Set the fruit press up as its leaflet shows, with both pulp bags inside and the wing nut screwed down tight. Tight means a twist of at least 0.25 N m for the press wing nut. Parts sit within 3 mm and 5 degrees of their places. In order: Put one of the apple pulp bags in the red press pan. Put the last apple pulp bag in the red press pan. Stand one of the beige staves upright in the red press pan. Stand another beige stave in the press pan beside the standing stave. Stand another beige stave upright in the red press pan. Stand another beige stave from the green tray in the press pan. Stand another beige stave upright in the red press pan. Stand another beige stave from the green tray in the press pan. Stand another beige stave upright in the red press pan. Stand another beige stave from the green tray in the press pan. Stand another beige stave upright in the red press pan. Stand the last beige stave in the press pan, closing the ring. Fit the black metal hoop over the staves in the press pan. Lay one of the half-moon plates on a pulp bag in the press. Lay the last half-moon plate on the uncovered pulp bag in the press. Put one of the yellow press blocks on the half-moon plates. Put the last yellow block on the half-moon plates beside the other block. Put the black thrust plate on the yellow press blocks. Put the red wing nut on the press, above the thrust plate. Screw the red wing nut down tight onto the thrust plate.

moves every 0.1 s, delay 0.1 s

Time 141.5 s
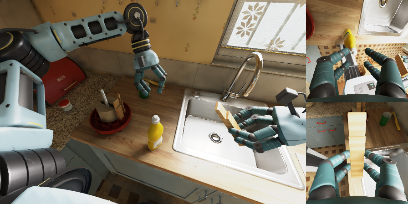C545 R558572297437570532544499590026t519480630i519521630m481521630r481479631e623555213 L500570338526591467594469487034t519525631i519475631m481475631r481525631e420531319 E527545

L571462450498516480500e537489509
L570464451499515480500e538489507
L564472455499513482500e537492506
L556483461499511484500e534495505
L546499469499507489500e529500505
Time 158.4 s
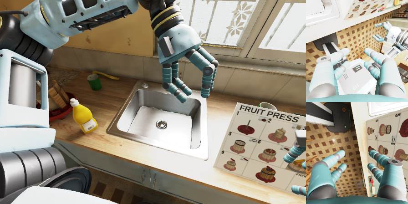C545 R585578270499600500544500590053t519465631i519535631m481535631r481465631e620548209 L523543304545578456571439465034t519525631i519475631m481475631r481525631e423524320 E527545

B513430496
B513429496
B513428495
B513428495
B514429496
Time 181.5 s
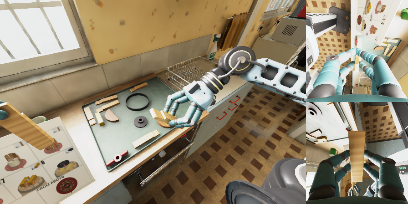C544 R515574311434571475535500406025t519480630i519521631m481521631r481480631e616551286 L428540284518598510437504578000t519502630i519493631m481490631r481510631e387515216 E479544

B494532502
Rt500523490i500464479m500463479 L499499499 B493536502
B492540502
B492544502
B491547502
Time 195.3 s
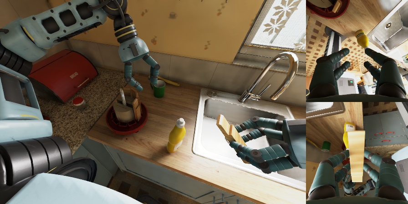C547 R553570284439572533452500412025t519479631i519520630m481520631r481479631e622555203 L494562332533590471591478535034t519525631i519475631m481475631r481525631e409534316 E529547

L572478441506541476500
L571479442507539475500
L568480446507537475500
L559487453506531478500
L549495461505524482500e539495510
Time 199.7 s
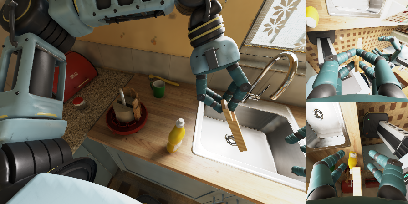C547 R579564272479597511452500412054t518465631i519535631m481535631r481465631e622548205 L538547299541582460585450485000t519503628i519493628m481490631r481510631e441519323 E529547

R520500490490500481500e498487509 L426491547491459522500e447502483
R511500494494500489500 L422496551492459521500e447509484
L422499551492458520500e451513484
L423500551493458519500e456516484
L423500551494457518500e461518484
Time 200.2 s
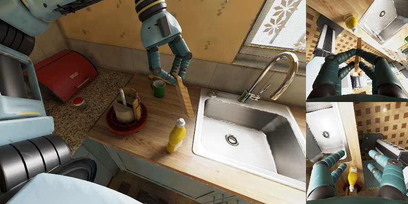C547 R587565268499600500452500412054t518465631i519535631m481535631r481465631e622544208 L510544318537588472588476541000t519503628i519493629m481490631r481510630e421519316 E529547

L423499551494457517500e466519485
R499499499500500499500 L422499551495456516500e472518487
L422500551495455515500e476517488
L423500552496455514500
R500500499 L426500555496454513500
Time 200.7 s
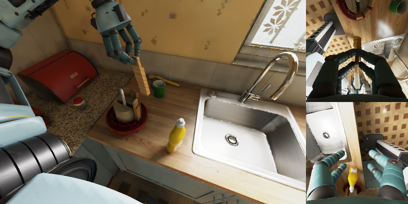C547 R587564268500600500452500412054t518465631i519535631m481535631r481465631e622543209 L482544337532593483557495582000t519503628i519493629m481490631r481510630e406527310 E529547

L431502558497453512500
L437508562497451511500
L445518561498449510500
L460537546499450508500
L476555528501454507500
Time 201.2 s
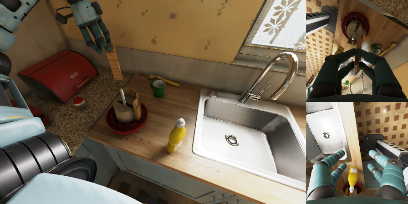C547 R587564268500600500452500412054t518465631i519535631m481535631r481465631e622543209 L454547363524597497488506599000t519503628i519493629m481490631r481509630e403531309 E529547

L489564511501466505500
L496564501502478503500
L500562496
L502561495
L503560494
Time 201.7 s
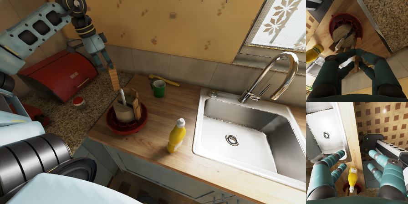C547 R587564268500600500452500412054t518465631i519535631m481535631r481465631e622543209 L450571368518598507452503587000t519503628i519493629m481490631r481509630e398542307 E529547

L502559494
L502550494
L501538495500500499500
L501523496
hold
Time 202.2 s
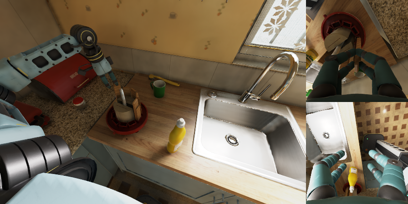C547 R587564268500600500452500412054t518465631i519535631m481535631r481465631e622543209 L451592367518598507451503587000t519503628i519493629m481490631r481509630e394550303 E529547

hold
L500500499
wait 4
R501500498
R501501498 L501498498
hold
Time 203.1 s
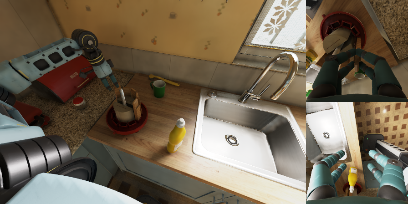C547 R588564268500600500452500412054t518465631i519535631m481535631r481465631e622543209 L451594367519598507451503587000t519503628i519493629m481490631r481509630e394551303 E529547

hold
hold
R500500498
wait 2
L501500497500500499500
L502501495501499498500
L502503495
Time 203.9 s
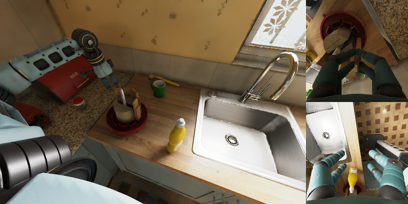C547 R588565268500600500452500412054t518465631i519535631m481535631r481465631e622543208 L451594366519598507451503587000t519503628i519493629m481490631r481509630e394551303 E529547

L501504496
L500506498500500499500
L500507499
L500507499
L500506499
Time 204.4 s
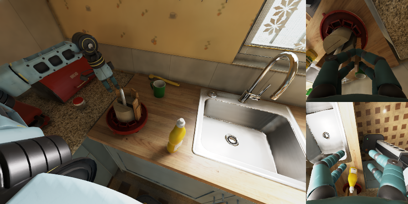C547 R588565268500600500452500412054t518465631i519535631m481535631r481465631e622543208 L451596366521598507451504587000t519503628i519493629m481490631r481509630e393553302 E529547

L500506499
L500507498
L500507498
L500507498
L500507499
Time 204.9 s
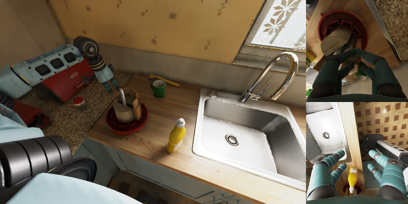C547 R588565268500600500452500412054t518465631i519535631m481535631r481465631e622543208 L451599366521598507451504587000t519503628i519493629m481490631r481509630e393553301 E529547

L500507499
L500507499
L500506499
hold
hold
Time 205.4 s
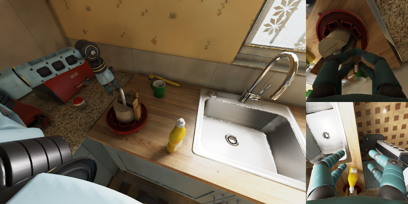C547 R588565268500600500452500412054t518465631i519535631m481535631r481465631e622543208 L451602366521598507451504587000t519503628i519493629m481490631r481509630e393553301 E529547

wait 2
Lt500484490i500527482m500533478r500467478
Lt500493495i500517490m500522487r500478487
L500501498t500508501i500499499m500503497r500498497
L500500498t500516503i500488503m500491501r500509501
L499493499i500487503m500490501r500511501
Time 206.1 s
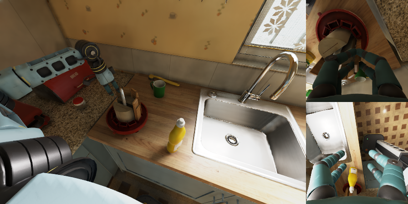C547 R588565268500600500452500412054t518465631i519535631m481535631r481465631e622544209 L451602366521597508451504587000t519505628i519494628m481489630r481510630e393554301 E529547

L500483498500501500500m500490501r500511501
L506468496500506500500m500495500r500505500
L514457493500513500500t500506500i500493500m500495500r500505500
L528450487500526499500t500506500i500493500m500495500r500504500
L542447482501539497500m500496500
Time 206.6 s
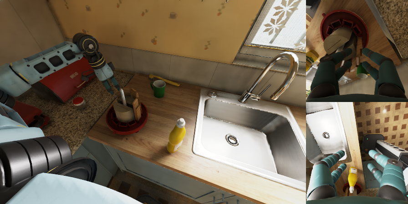C547 R588565268500600500452500412054t518465631i519535631m481535631r481465631e622543208 L453594365521598506455504589024t519520631i519480631m481479631r481521631e394552302 E529547

L553444477502549495500
L559442474503555493500
L562440472503558491500
L563439471504559488500
L563441468505559486500
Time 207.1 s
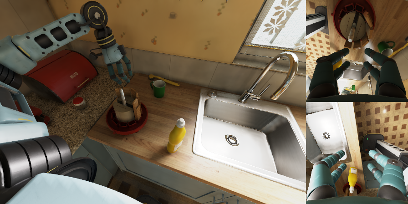C547 R588565268500600500452500412054t518465631i519535631m481535631r481465631e622543208 L472572357527596494516502599034t519525631i519475631m481475631r481525631e402540311 E529547

L563445464506559483500
L562453456507559481500
L561461447508559479500e532481513
L559471438508558477500e528487511
L556479432509556475500e525491510
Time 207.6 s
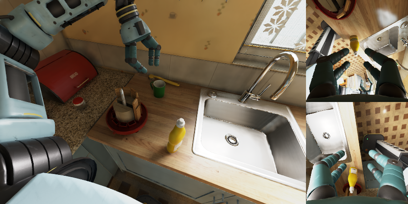C547 R588565268500600500452500412054t518465631i519535631m481535631r481465631e622543208 L495553344534592478577487562034t519525631i519475631m481475631r481525631e416529319 E529547

L554485429509553474500e524496510
L551487430509551473500e525497510
L545489436509545474500
L538491445507537477500
L528493459505527482500
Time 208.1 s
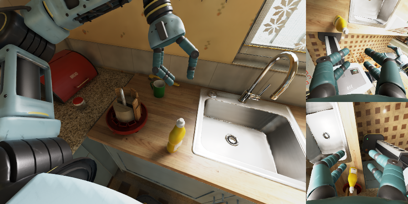C547 R588565268500600500452500412054t518465631i519535631m481535631r481465631e622543208 L519545316540583460587452486034t519525631i519475631m481475631r481525631e427526322 E529547

L519496472503519487500
L510497484
L504499492501505495500
hold
hold
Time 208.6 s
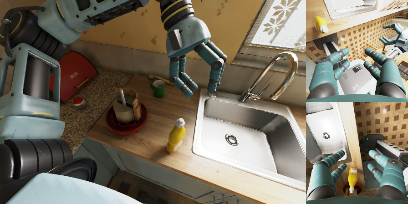C547 R588565268500600500452500412054t518465631i519535631m481535631r481465631e621543208 L527543304542578454570440462034t519525631i519475631m481475631r481525631e432526324 E529547

hold
hold
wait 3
L498500500
hold
hold
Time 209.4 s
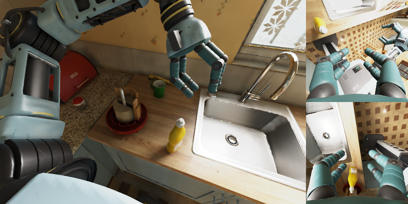C547 R588565268500600500452500412054t518465631i519535631m481535631r481465631e622543208 L527543304543578454569439462034t519525631i519475631m481475631r481525631e432526325 E529547

L499500499
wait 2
B499498501
B498495502
B497491504
B496487506
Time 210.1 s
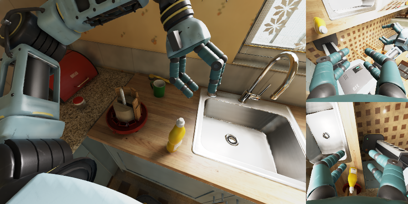C547 R588565268500600500452500412054t518465631i519535631m481535631r481465631e622543208 L527543304543578454569439462034t519525631i519475631m481475631r481525631e432526324 E529547

B495483508
B494479509
B493475511
B491472513
B490468515
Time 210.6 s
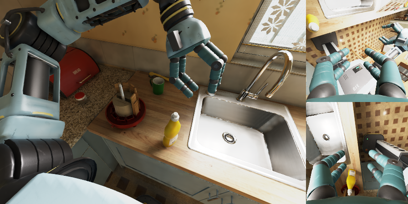C547 R588565268500600500452500412054t518465631i519535631m481535631r481465631e621543208 L527543304543578454569439462034t519525631i519475631m481475631r481525631e431526326 E529547

B489465516
B488461517
B488458519
B487455520
B486452522
